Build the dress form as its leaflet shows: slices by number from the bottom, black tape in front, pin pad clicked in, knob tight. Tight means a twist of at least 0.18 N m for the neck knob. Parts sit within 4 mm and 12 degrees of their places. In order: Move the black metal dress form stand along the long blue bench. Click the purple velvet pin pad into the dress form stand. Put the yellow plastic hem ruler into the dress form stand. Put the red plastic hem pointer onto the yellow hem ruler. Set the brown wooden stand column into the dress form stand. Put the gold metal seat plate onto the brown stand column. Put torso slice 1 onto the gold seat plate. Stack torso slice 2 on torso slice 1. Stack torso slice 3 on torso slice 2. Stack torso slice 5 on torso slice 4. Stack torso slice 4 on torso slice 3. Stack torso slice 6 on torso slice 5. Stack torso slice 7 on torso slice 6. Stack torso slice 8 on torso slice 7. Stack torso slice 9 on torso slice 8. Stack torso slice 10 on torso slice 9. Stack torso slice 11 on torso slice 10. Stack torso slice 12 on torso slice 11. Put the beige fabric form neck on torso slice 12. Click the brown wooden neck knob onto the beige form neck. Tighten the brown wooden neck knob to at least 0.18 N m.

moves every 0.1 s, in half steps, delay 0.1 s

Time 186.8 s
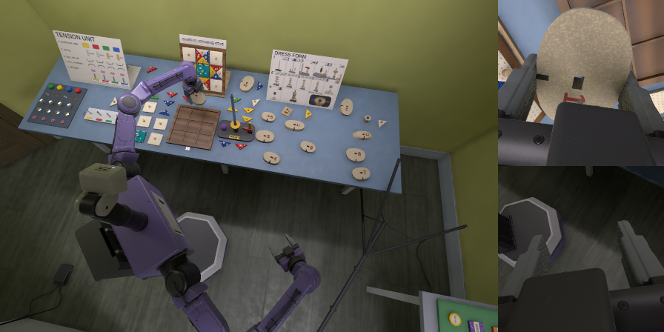C569 R530773271464571561586500551073e488742181 L422797471500600500436500423082e368727408

L518502473500512500500
L537504445500524500500
L558508411500538500500
L572510390500546500500
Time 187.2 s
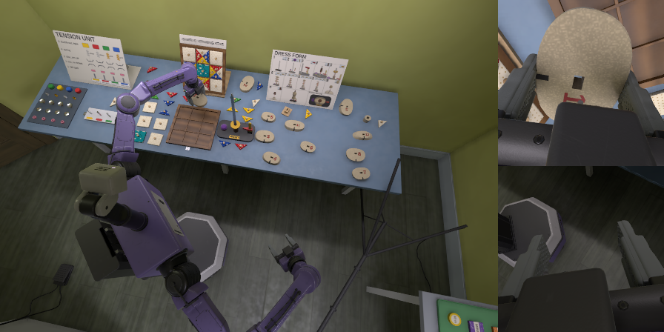C569 R530773271464571561586500551073e488742181 L424797468500600500433500426082e367726408

L578512377500550500500
L583512372498552500500e508490497
L583512372498552500500
L583512372498554500500
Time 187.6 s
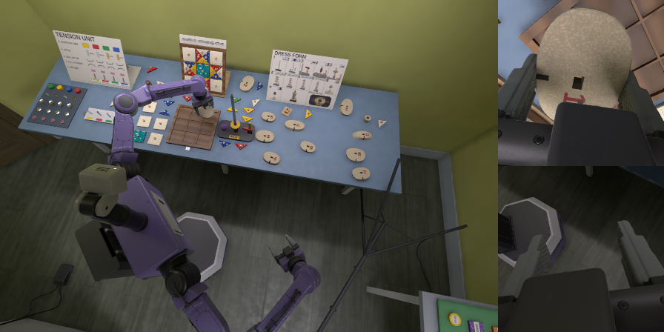C569 R530773271464571561586500551073e488742181 L437799449500600501415500448082e367724407

L583512370500554498500
L583514370500554498500
L585514368500552498500e556490492
L585514370498552500500e565494491
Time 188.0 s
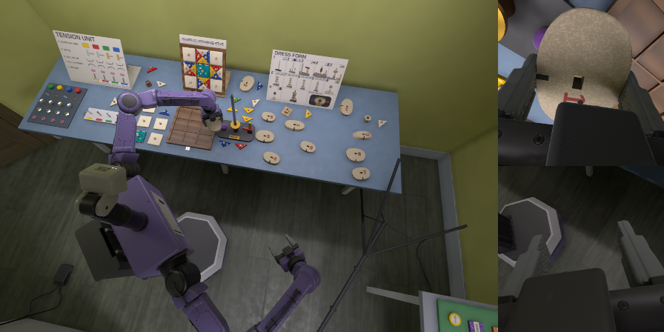C569 R530773271464571561586500551073e488742181 L450801429500600501404500474082e372722407

L583512370498554500500e571496488
L583512372498554500500e577498485
L583512372500554498500
L583512372500554500500
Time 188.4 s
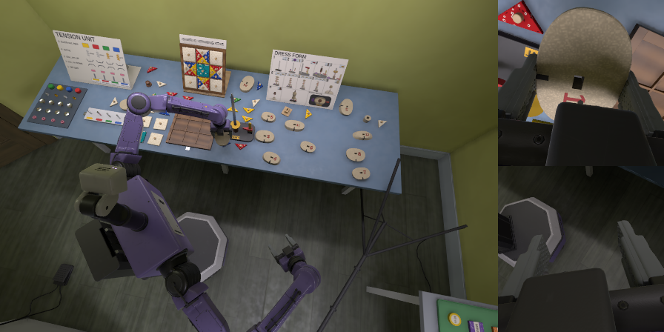C569 R530773271464571561586500551073e488742181 L463803410500600500400500502082e383721405

L583512372500552498500
L585510372500552498500
L583512372498552498500e592514460
L584512374500554500500e593518453
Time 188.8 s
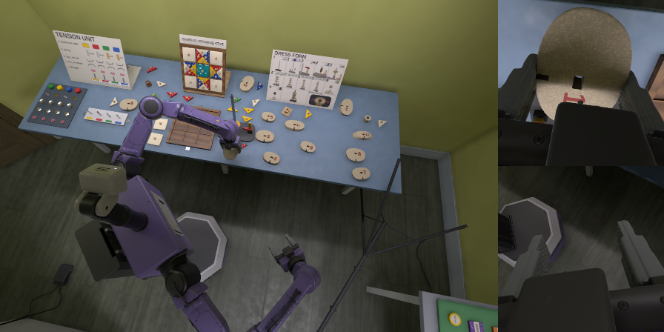C569 R530773271464571561586500551073e488742181 L476805391500600500404500529082e396720401

L582516378500554500500e593528449
L584520396500552500500
L581532450500544498500
L574544516500534498500
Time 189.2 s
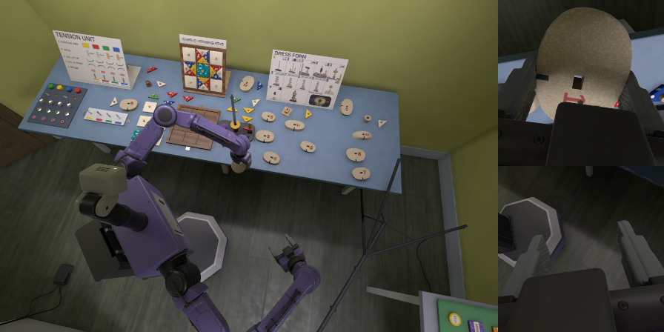C569 R530773271464571561586500551073e488742181 L489808373499600500416499555082e411724393

L558552577
L542556616500510498500
L528560625
L520562616
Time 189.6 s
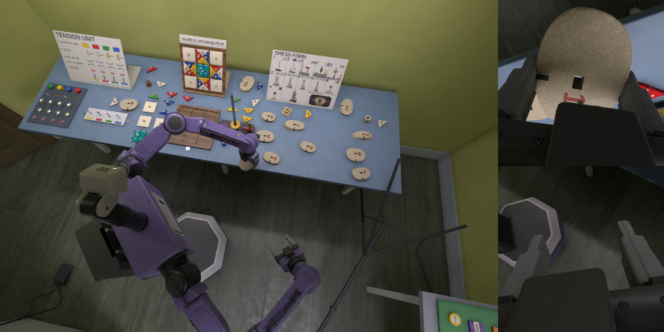C569 R530773271464571561586500551073e488742181 L498815382500600499424500565082e419732389

L513570585
L505572554
L500558526
hold
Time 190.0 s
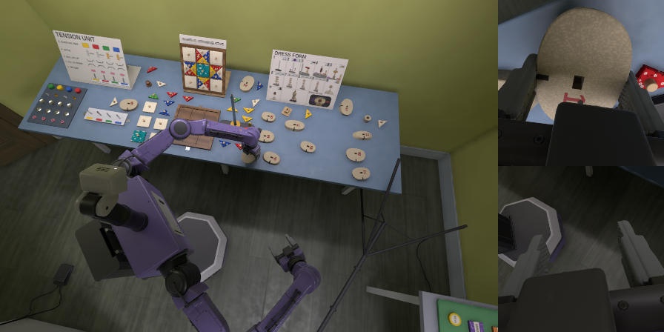C569 R530773271464571561586500551073e488742181 L500826394500600499424500565082e421742388

hold
hold
hold
hold
hold
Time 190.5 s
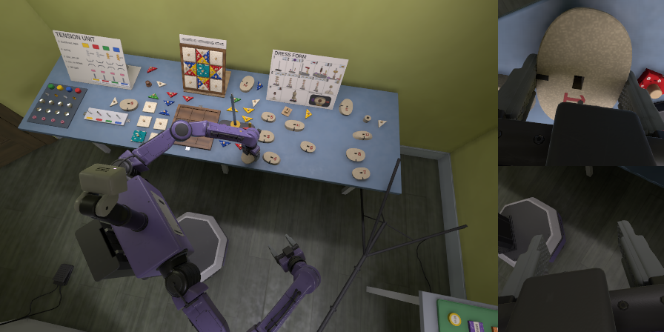C569 R530773271464571561586500551073e488742181 L500829395500600500424500565082e422744387

hold
L500510502
L501520504
L501522504
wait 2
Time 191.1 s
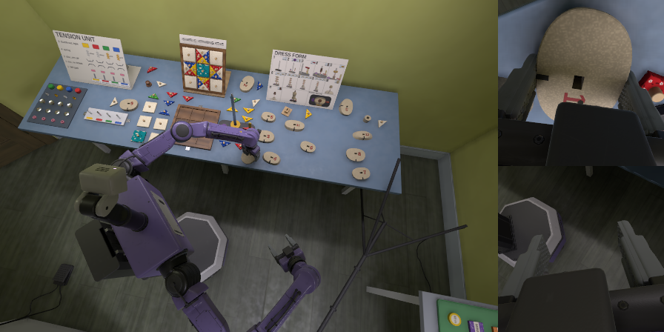C569 R530773271464571561586500551073e488742181 L500831396500600500423500564082e422746387

hold
hold
L500500500500500500514
hold
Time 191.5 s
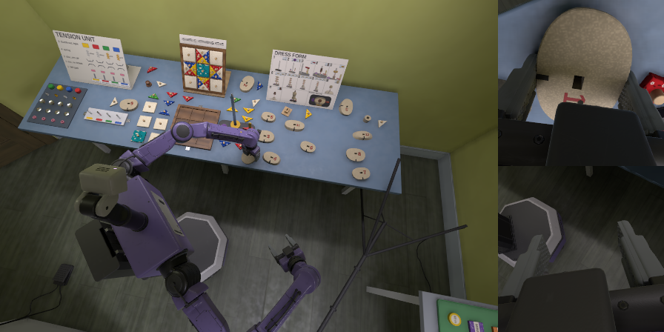C569 R530773271464571561586500551073e488742181 L500832396500600500424500564082e422746386

hold
hold
L500494500e498502502
L500474500e495490507
L500448500e490478514
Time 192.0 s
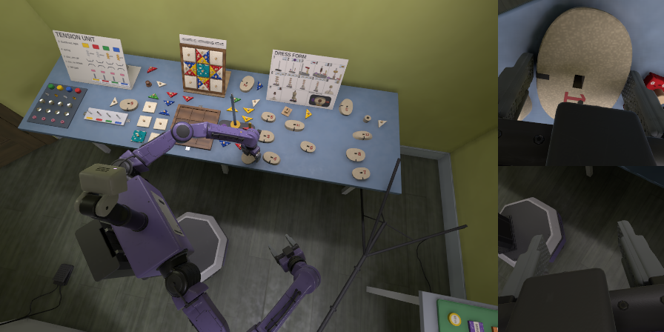C569 R530773271464571561586500551073e488742181 L500832396500600500424500564094e423746386

L500430500e488462514
L500428500e490462512
L500444500
hold
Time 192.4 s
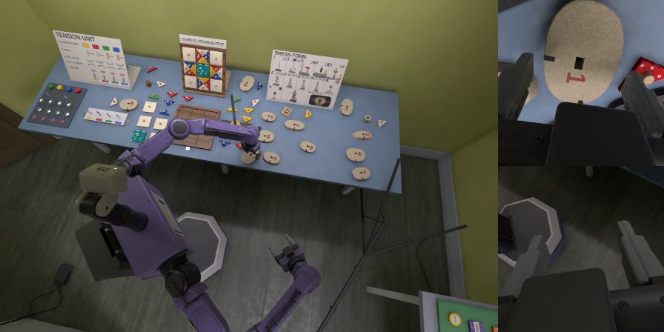C569 R530773271464571561586500551073e488742181 L500822396500600500424500564094e421742388

hold
hold
hold
hold
Le495512505
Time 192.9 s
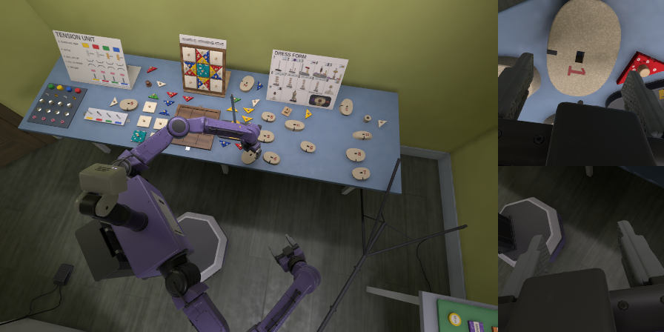C569 R530773271464571561586500551073e488742181 L500819396500600500424500564094e420740389

Re500500500 Le493526507
Le490538510
Le488546510
Le487546508
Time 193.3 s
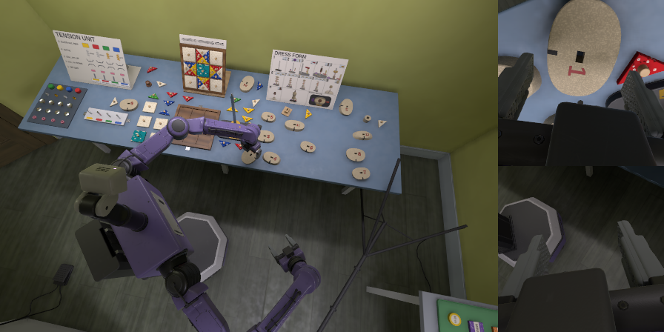C569 R530773271464571561586500551073e488742181 L500819396500600500424500565094e419743390

hold
hold
hold
hold
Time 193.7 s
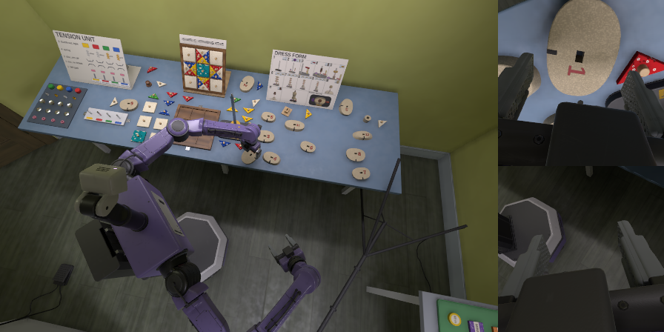C569 R530773271464571561586500551073e488742181 L500819396500600500424500564094e418748391

hold
L500500498498488500500
L497498496496476501500
L497498494494462499500
L497498492494454499500
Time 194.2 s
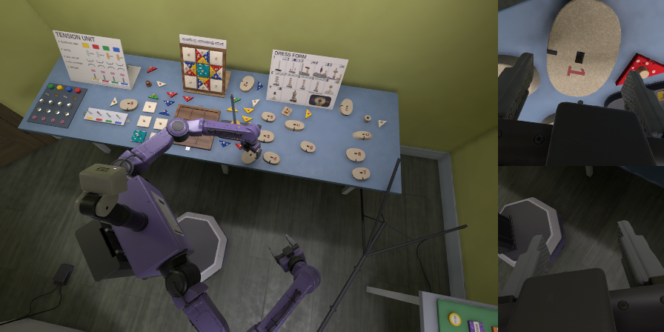C569 R530773271464571561586500551073e488742181 L500819396500600499421501561094e418748391

L494500491492450499500
L494500491492448499500
L494498491492448499500
L496498490492448499500e490498510
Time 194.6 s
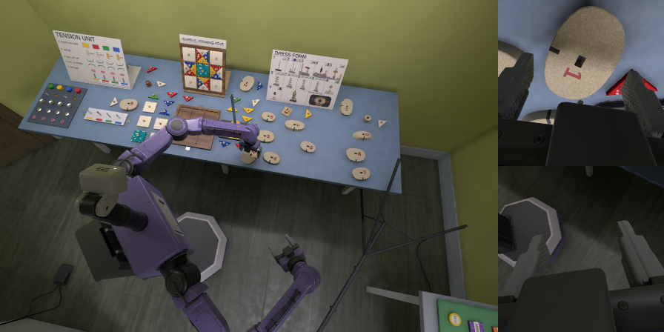C569 R530773271464571561586500551073e488742181 L500819395501600496408503539094e417747392

Re500498500 L496498490492448499500e488498510
L496498490492448499500e488500510
L496498490492448499500
L494498491492448499500
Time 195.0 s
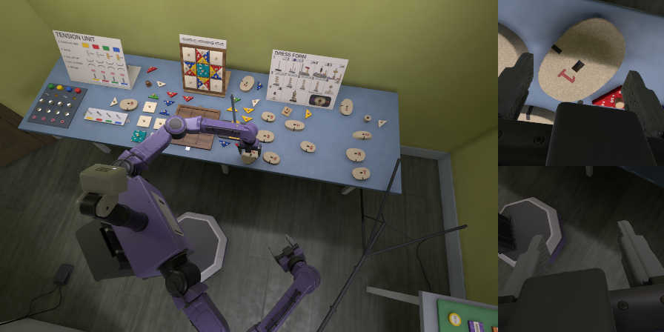C569 R530773271464571561586500551073e488742181 L499819393503600493401504516094e415747393

L494498491492448499500
L496498490492448499500
L497498492492448499500
L497498492491448497500
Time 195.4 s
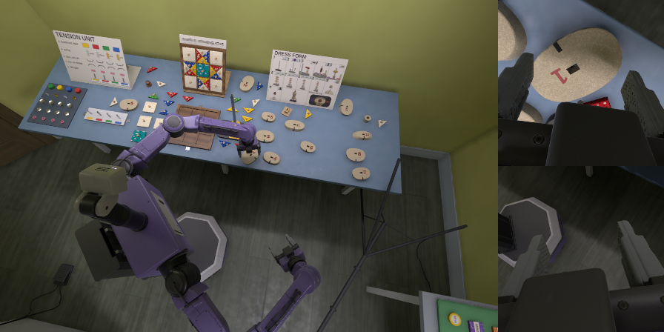C569 R530773271464571561586500551073e488742181 L499819392506599490401505488094e413745395

L497498492491448497500e482492513
L495500493493448497500e480492516
L494500491493448497500e482492515
L496498490493448497500e484490513
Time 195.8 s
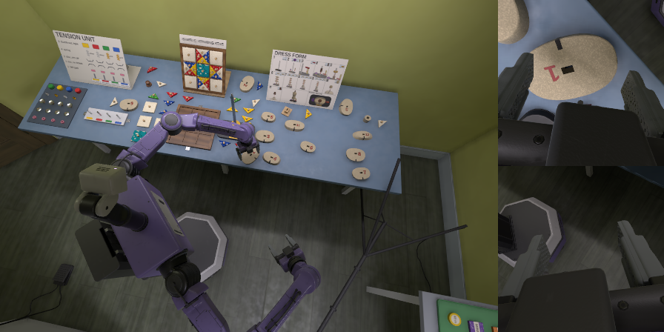C569 R530773271464571561586500551073e488742181 L498819391511599488410505458094e411744397

L497496492493448497500e482492513
L497498494493450495500e482488511
L497498494495450495500
L497498496495448495500
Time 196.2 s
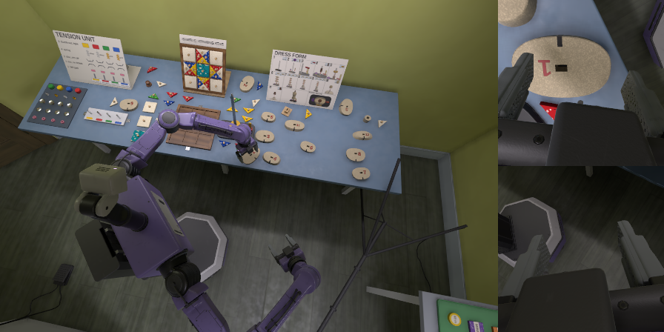C569 R530773271464571561586500551073e488742181 L498818389516598488425505434094e408742399

L497496494495448495500
L497498494495448495500e485488509
L497498494495448495500
L497498494497448492500
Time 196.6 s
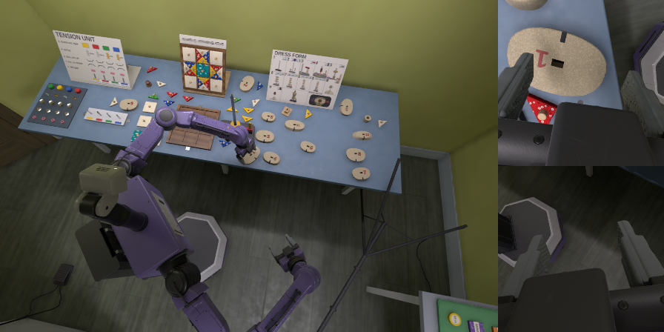C569 R530773271464571561586500551073e488742181 L497818388522597491446505416094e405739400

L497498494497448492500
L497498494499448492500
L497496496499448492500
L495498497499448494500
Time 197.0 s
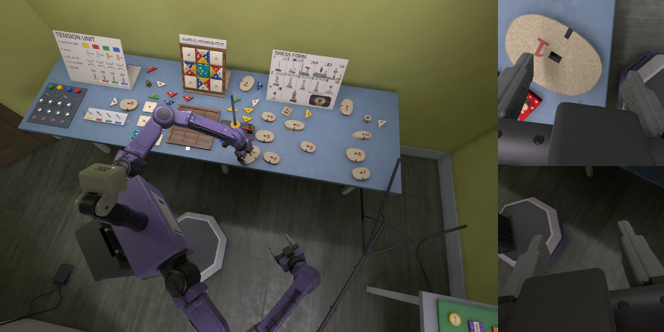C569 R530773271464571561586500551073e488742181 L497818388527596497471505404094e404736401

L495498497499448492500e500480498
L495498497499448492500
L495498495499448492500
L495498497501448492500
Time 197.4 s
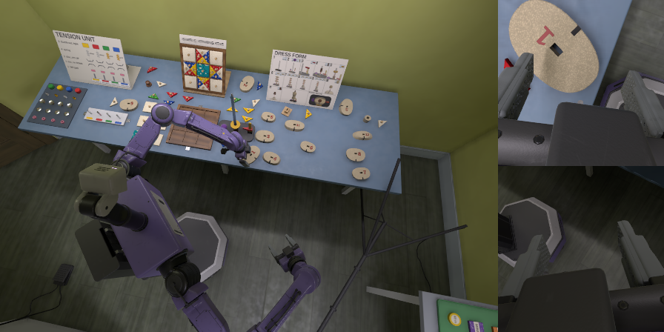C569 R530773271464571561586500551073e488742181 L496817387531595504499505400094e404733400

L497496496501448492500
L495498497501448492500e512478488
L495496497501448492500
L493498497501448492500
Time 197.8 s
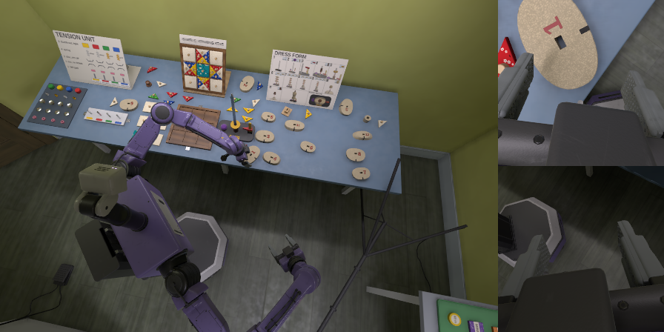C569 R530773271464571561586500551073e488742181 L496817387532594513526505404094e405729399

L493498497501448492500
L493498497501448492500e521484482
L493498497501448492500
L493498497501448492500
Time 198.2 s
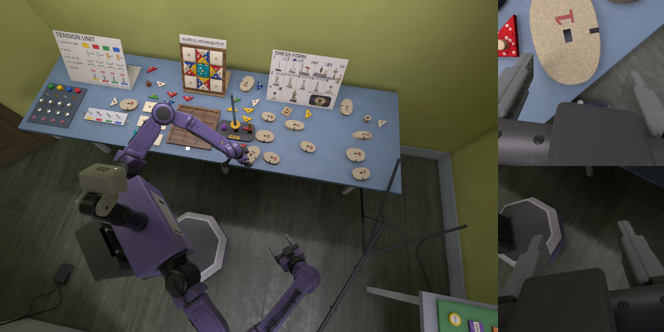C569 R530773271464571561586500551073e488742181 L495817386532592521549503413094e408725396

L493498497501452494500
L493498497501460494500
L495498497499472496500
hold
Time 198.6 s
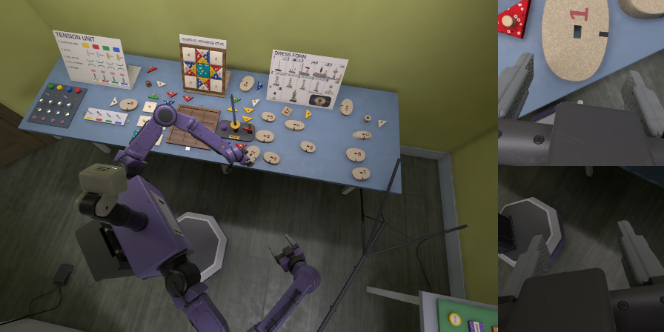C569 R530773271464571561586500551073e488742181 L494817386528591531572501431094e411723393

hold
hold
hold
hold
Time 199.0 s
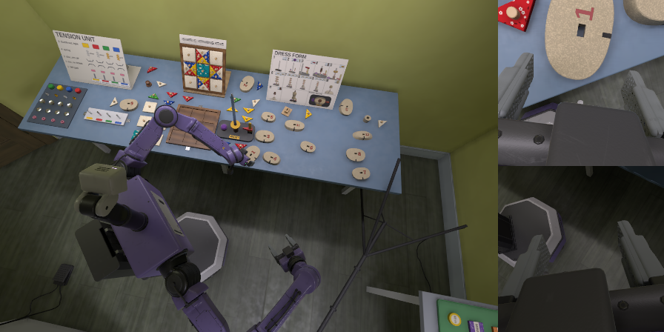C569 R530773271464571561586500551073e488742181 L494817386527591532577500436094e412722392

L511508514511500492500e504508499
L519516529520500484500e511514496
L530526546530500475500e519522493
L535530553535500470500e523528490
L535534551535500470500
